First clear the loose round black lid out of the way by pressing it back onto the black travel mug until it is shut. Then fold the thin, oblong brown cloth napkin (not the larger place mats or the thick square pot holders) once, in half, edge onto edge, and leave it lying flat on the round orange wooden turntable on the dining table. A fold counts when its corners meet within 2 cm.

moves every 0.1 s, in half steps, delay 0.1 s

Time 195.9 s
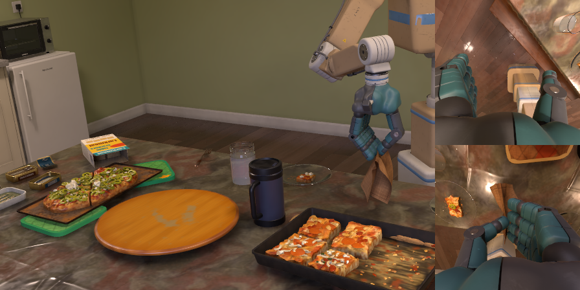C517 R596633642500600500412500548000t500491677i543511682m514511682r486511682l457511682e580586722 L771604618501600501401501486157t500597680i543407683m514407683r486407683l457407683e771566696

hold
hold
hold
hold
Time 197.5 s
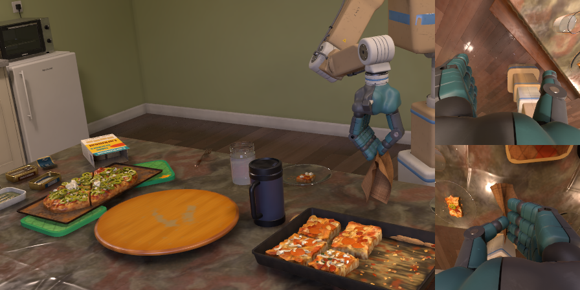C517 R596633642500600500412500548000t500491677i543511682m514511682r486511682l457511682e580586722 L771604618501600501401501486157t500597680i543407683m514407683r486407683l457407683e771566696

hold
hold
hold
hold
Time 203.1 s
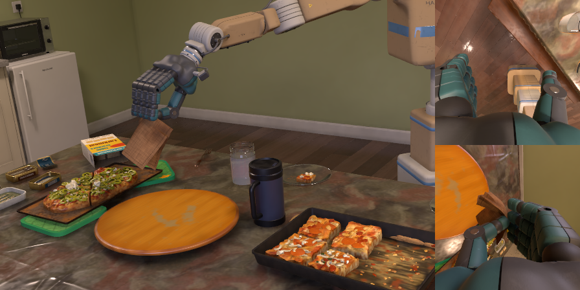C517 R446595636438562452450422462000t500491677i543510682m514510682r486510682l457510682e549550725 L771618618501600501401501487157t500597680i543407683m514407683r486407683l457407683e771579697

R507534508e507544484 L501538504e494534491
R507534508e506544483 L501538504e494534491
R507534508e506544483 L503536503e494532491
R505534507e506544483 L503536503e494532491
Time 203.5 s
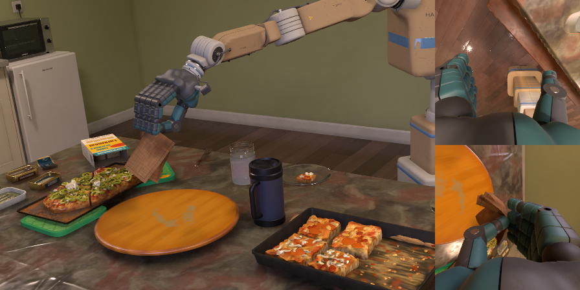C517 R446603636438562453450422462000t500491677i543510682m514510682r486510682l457510682e549556725 L771627618501600501401501487157t500597680i543407683m514407683r486407683l457407683e771586697

R505534507e506544483 L501538504e494534491
R507532506e507544484 L501538502e494534491
R507534506e507544484 L501540502e494534490
R505534507e507544484 L503542503e494534491
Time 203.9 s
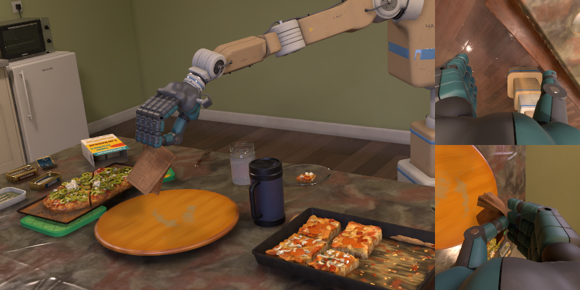C517 R446611636438562453450422462000t500491677i543510682m514510682r486510682l457510682e548565725 L771635618501600501401501487157t500597680i543407683m514407683r486407683l457407683e771595696

R505532507e505542485 L501542504e494534491
R505528507e505542485 L501540504503500501500e494532490
R507534506e505546485 L501546504e494536490
R507534506e504546488 L501546504e494540491
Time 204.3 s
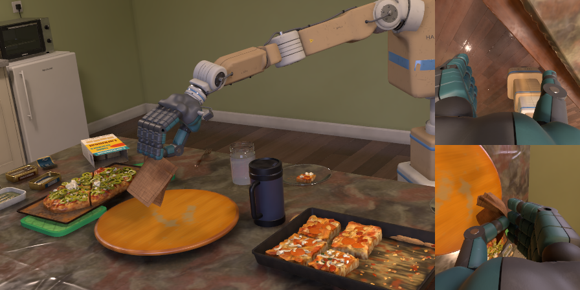C517 R446621636438562453450422462000t500491677i543510682m514510682r486510682l457510682e548576726 L771647618500600502401501486157t500597680i543407683m514407683r486407683l457407683e771607696

R505526507e502542488 L501536504e494538491
R505512507e504528488 L501520504500500500500e494522491
L501506504e494504491
hold
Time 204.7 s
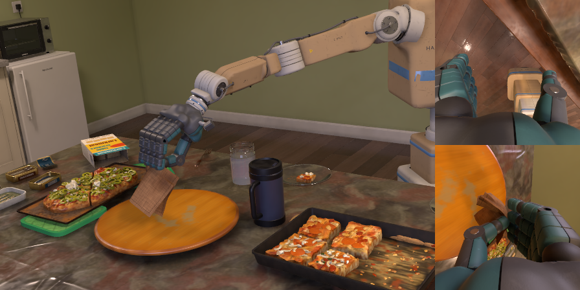C517 R446626636438562452450422462000t500491677i543510682m514510682r486510682l457510682e547581726 L771652618500600502401501487157t500597680i543407683m514407683r486407683l457407683e772613695

R506496509
hold
hold
hold
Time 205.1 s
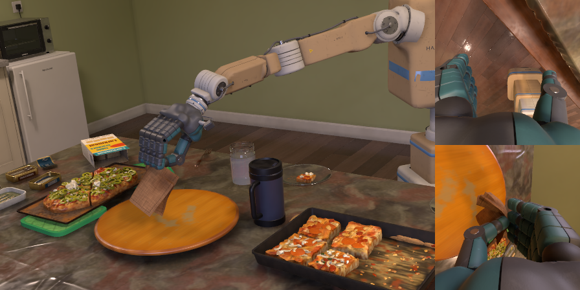C517 R446626636438562452450422462000t500491677i543510682m514510682r486510682l457510682e547581727 L771652618500600502401501487157t500597680i543407683m514407683r486407683l457407683e772613695

hold
hold
hold
hold
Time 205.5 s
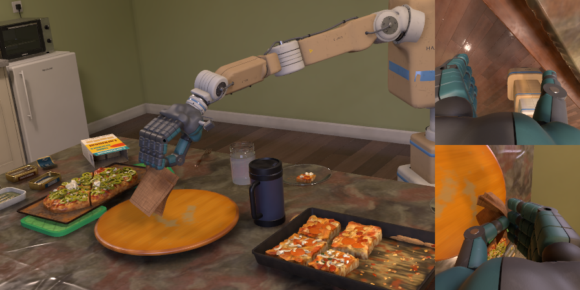C517 R446626636438562452450422462000t500491677i543510682m514510682r486510682l457510682e547581727 L771653618500600502401501487157t500597680i543407683m514407683r486407683l457407683e771613695

hold
hold
hold
hold
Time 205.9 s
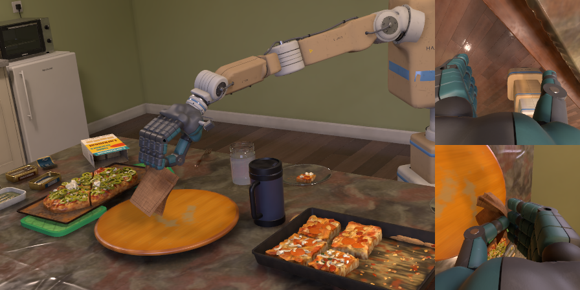C517 R446626636438562452450422462000t500491677i543510682m514510682r486510682l457510682e547581727 L771653618500600502401501487157t500597680i543407683m514407683r486407683l457407683e771613695

hold
hold
hold
hold
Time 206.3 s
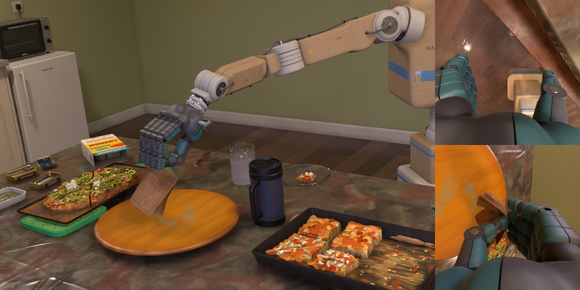C517 R446626636438562452450422462000t500491677i543510682m514510682r486510682l457510682e547581727 L771653618500600502401501487157t500597680i543407683m514407683r486407683l457407683e771613695

hold
hold
hold
hold
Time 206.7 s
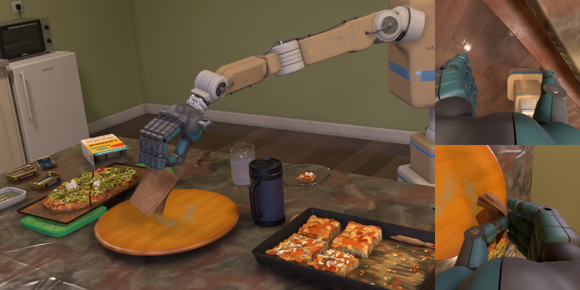C517 R446626636438562452450422462000t500491677i543510682m514510682r486510682l457510682e547581727 L771653618500600502401501487157t500597680i543407683m514407683r486407683l457407683e771613695

hold
hold
hold
hold
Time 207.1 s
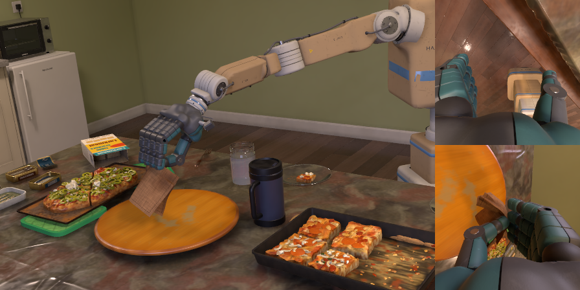C517 R446626636438562452450422462000t500491677i543510682m514510682r486510682l457510682e547581727 L771653618500600502401501487157t500597680i543407683m514407683r486407683l457407683e771613695

hold
hold
hold
hold
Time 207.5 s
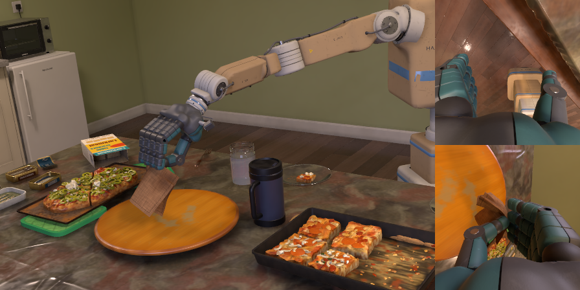C517 R446626636438562452450422462000t500491677i543510682m514510682r486510682l457510682e547581727 L771653618500600502401501487157t500597680i543407683m514407683r486407683l457407683e771613695

hold
hold
hold
hold
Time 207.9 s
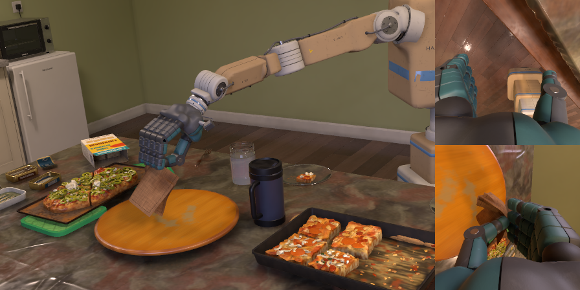C517 R446626636438562452450422462000t500491677i543510682m514510682r486510682l457510682e547581727 L771653618500600502401501487157t500597680i543407683m514407683r486407683l457407683e771613695

hold
hold
hold
hold
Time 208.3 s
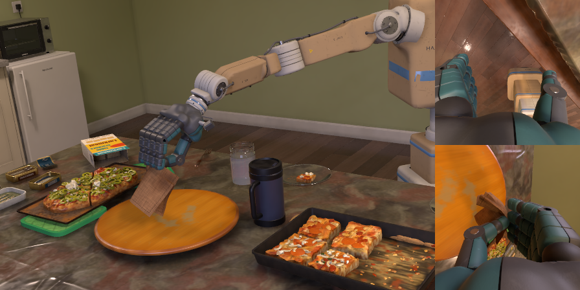C517 R446626636438562452450422462000t500491677i543510682m514510682r486510682l457510682e547581727 L771653618500600502401501487157t500597680i543407683m514407683r486407683l457407683e771613695

hold
hold
hold
hold
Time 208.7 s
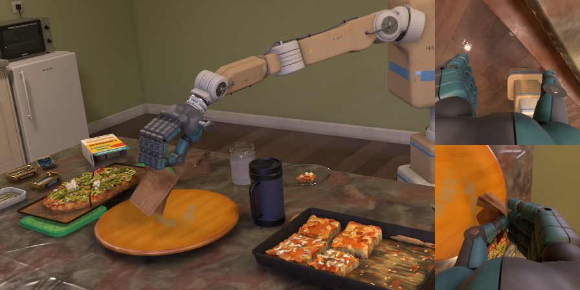C517 R446626636438562452450422462000t500491677i543510682m514510682r486510682l457510682e547581727 L771653618500600502401501487157t500597680i543407683m514407683r486407683l457407683e771613695

hold
hold
hold
hold
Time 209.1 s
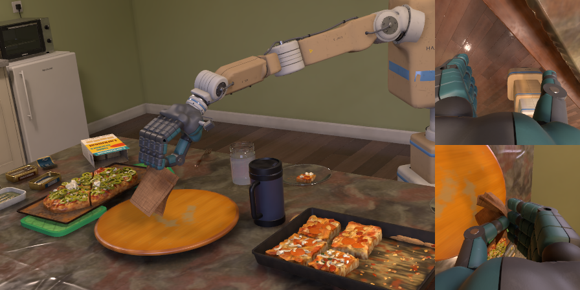C517 R446626636438562452450422462000t500491677i543510682m514510682r486510682l457510682e547581727 L771653618500600502401501487157t500597680i543407683m514407683r486407683l457407683e771613695

hold
hold
hold
hold
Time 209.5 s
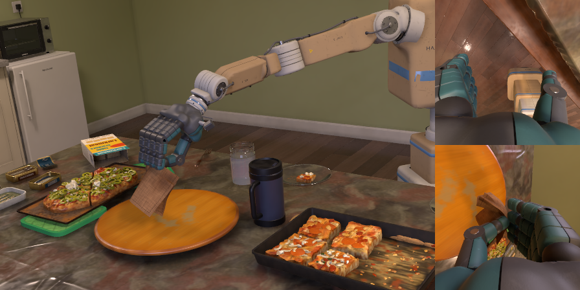C517 R446626636438562452450422462000t500491677i543510682m514510682r486510682l457510682e547581727 L771653618500600502401501487157t500597680i543407683m514407683r486407683l457407683e771613695

hold
hold
hold
hold
hold
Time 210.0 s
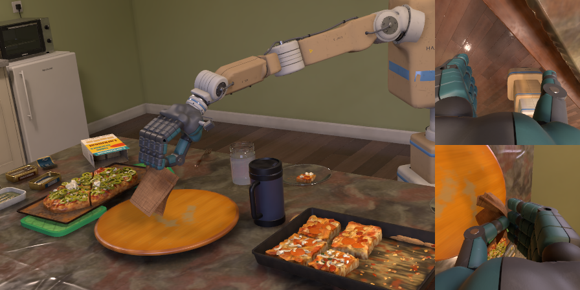C517 R446626636438562452450422462000t500491677i543510682m514510682r486510682l457510682e547581727 L771653618500600502401501487157t500597680i543407683m514407683r486407683l457407683e771613695

hold
hold
hold
hold
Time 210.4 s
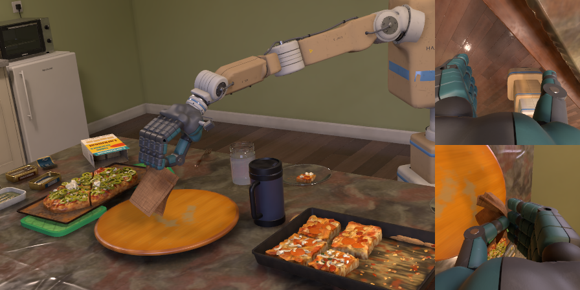C517 R446626636438562452450422462000t500491677i543510682m514510682r486510682l457510682e547581727 L771653618500600502401501487157t500597680i543407683m514407683r486407683l457407683e771613695

hold
hold
hold
hold
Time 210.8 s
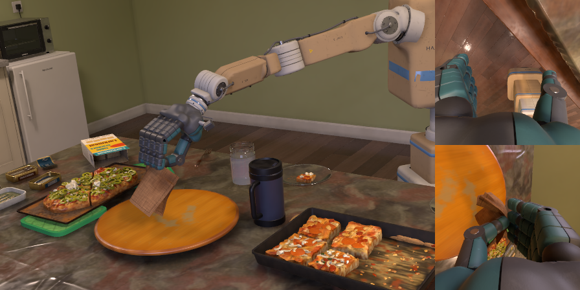C517 R446626636438562452450422462000t500491677i543510682m514510682r486510682l457510682e547581727 L771653618500600502401501487157t500597680i543407683m514407683r486407683l457407683e771613695

hold
hold
hold
hold
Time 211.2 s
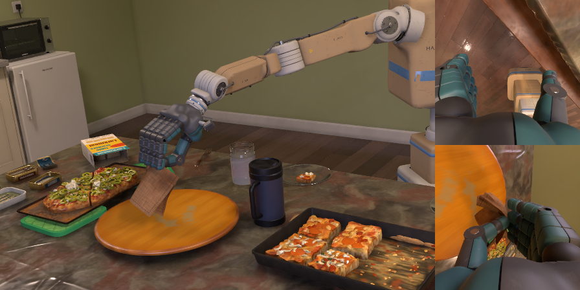C517 R446626636438562452450422462000t500491677i543510682m514510682r486510682l457510682e547581727 L771653618500600502401501487157t500597680i543407683m514407683r486407683l457407683e771613695

hold
hold
hold
hold
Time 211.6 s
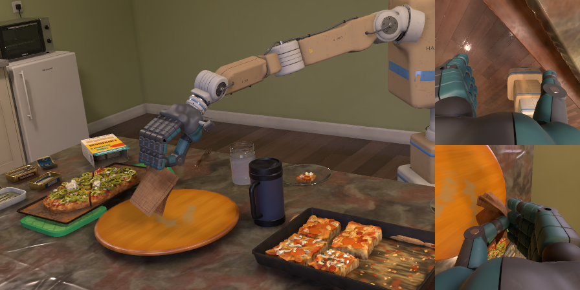C517 R446626636438562452450422462000t500491677i543510682m514510682r486510682l457510682e547581727 L771653618500600502401501487157t500597680i543407683m514407683r486407683l457407683e771613695

hold
hold
hold
hold
